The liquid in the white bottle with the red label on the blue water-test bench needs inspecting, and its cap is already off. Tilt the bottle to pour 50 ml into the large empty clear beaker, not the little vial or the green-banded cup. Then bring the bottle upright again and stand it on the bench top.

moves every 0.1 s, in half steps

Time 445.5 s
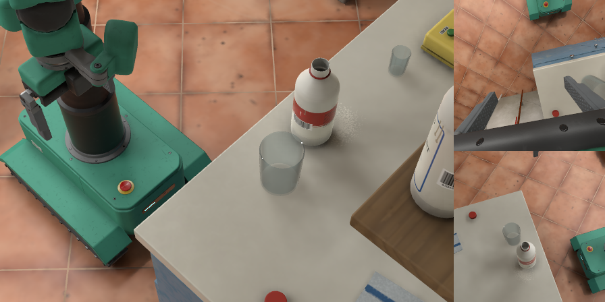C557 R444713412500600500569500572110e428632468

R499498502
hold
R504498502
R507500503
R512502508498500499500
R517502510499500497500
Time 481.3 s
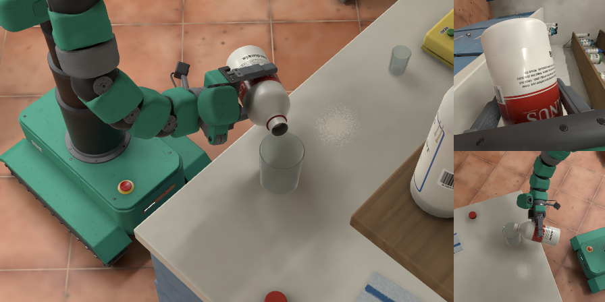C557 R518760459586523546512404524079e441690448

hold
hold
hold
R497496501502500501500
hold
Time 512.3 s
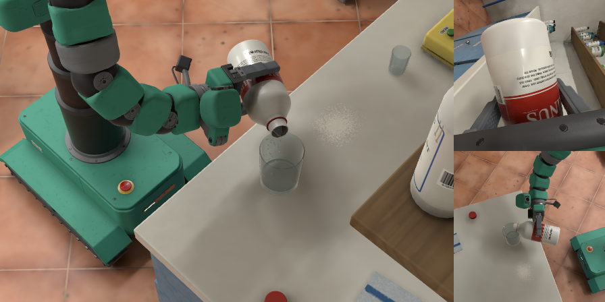C557 R519757459586523546518403515079e442689449

hold
hold
hold
hold
hold
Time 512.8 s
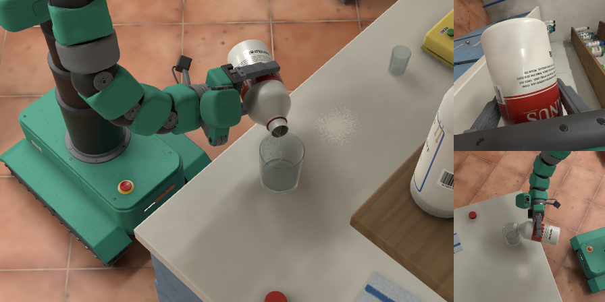C557 R519757459586523546518403515079e442689449

hold
hold
hold
hold
hold
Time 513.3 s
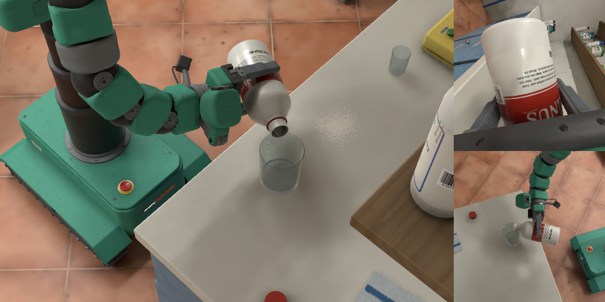C557 R519757459586523546518403515079e442689449

hold
hold
hold
hold
hold
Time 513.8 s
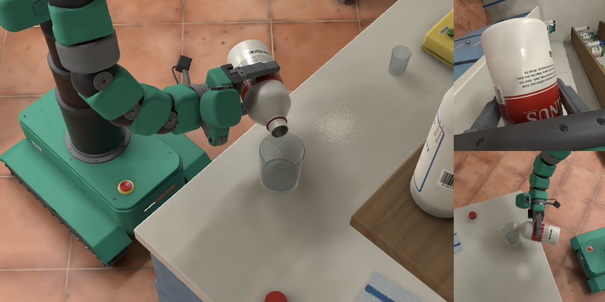C557 R519757459586523546518403515079e442689449

hold
hold
hold
hold
hold
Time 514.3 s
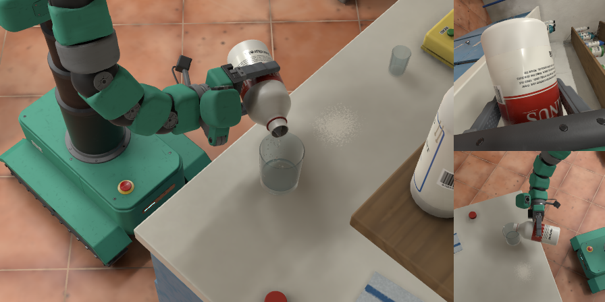C557 R519757459586523546518403515079e442689449

hold
R497498501497500497500
R497502501494500495500
R497502501493498497500
R497502501493498497500
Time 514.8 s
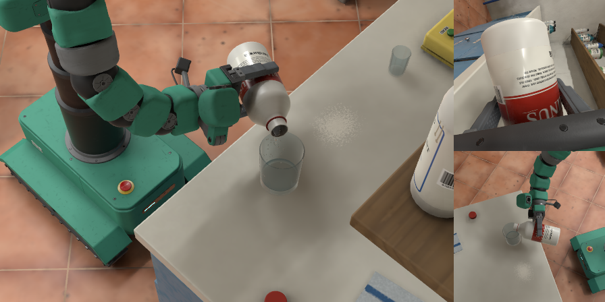C557 R518758459586523546516403519079e442689449

R497502501494498495500
R497502501494498495500
R497500501
hold
hold
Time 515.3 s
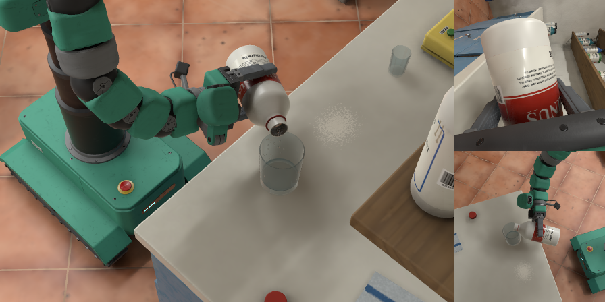C557 R518760459586522546513404523079e441691448

hold
hold
hold
hold
hold
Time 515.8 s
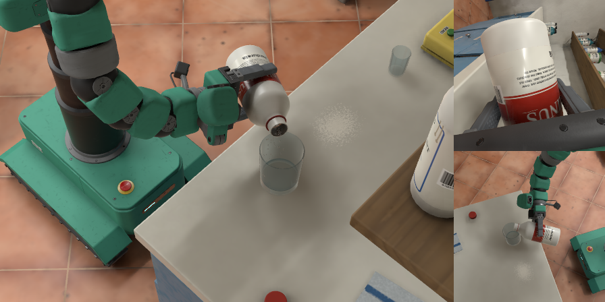C557 R518760459586522546513404523079e441691448

hold
hold
hold
hold
hold
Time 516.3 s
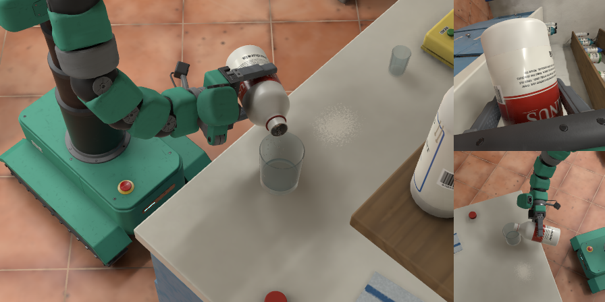C557 R518760459586522546513404523079e441691448

hold
hold
hold
hold
hold
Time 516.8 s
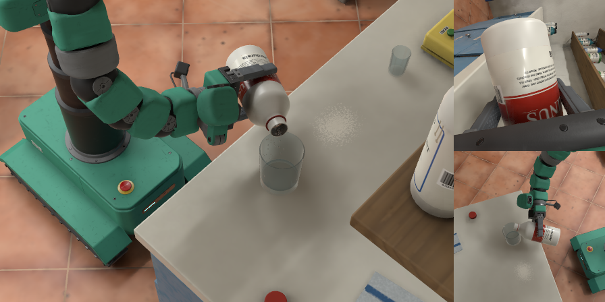C557 R518760459586522546513404523079e441691448

hold
hold
hold
hold
hold
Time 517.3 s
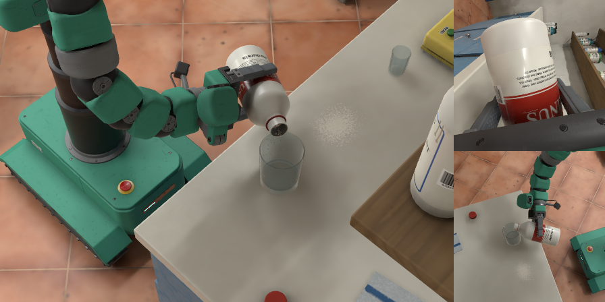C557 R518760459586522546513404523079e441691448

hold
hold
hold
hold
hold
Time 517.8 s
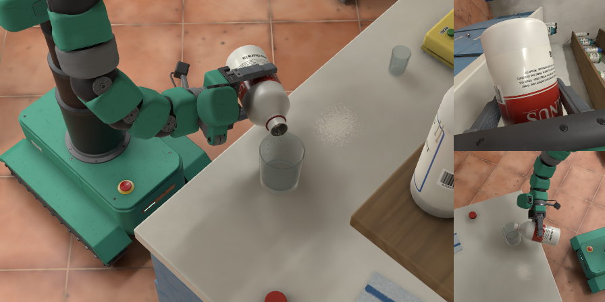C557 R518760459586522546513404523079e441691448

hold
hold
hold
hold
hold
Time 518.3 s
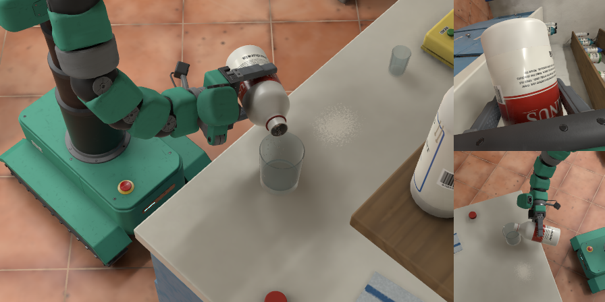C557 R518760459586522546513404523079e441691448

hold
hold
hold
hold
hold
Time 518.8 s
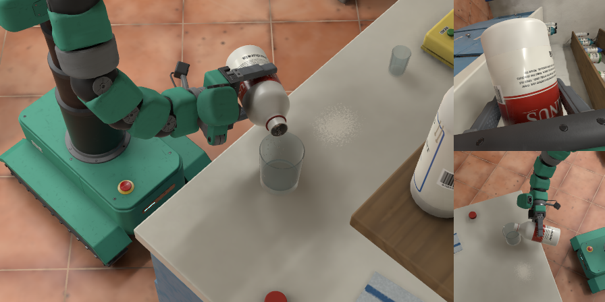C557 R518760459586522546513404523079e441691448

hold
hold
hold
hold
hold
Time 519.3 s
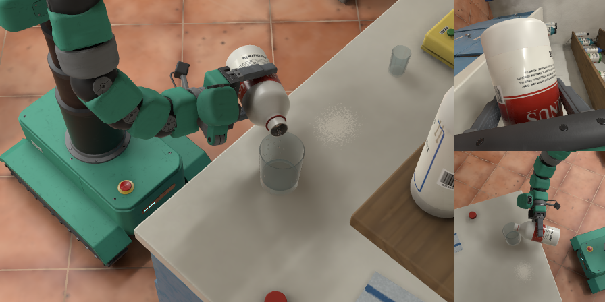C557 R518760459586522546513404523079e441691448

hold
hold
hold
hold
hold
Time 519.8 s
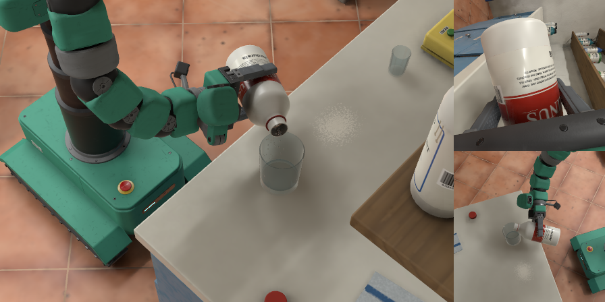C557 R518760459586522546513404523079e441691448

hold
hold
hold
hold
hold
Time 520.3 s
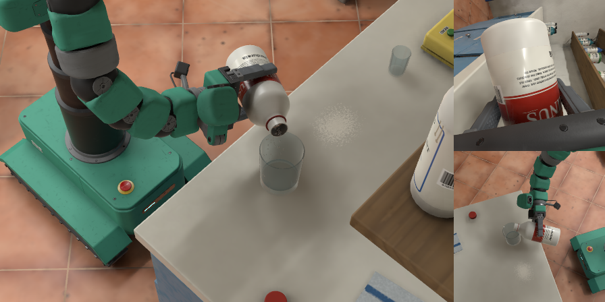C557 R518760459586522546513404523079e441691448

hold
hold
hold
hold
hold
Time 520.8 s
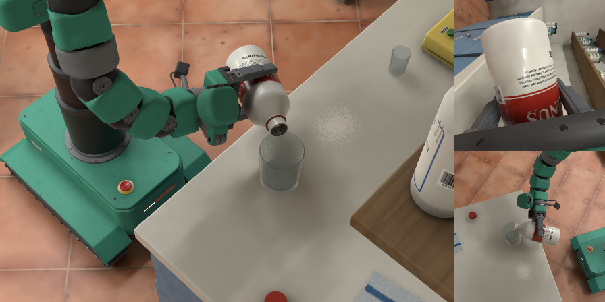C557 R518760459586522546513404523079e441691448

hold
hold
hold
hold
hold
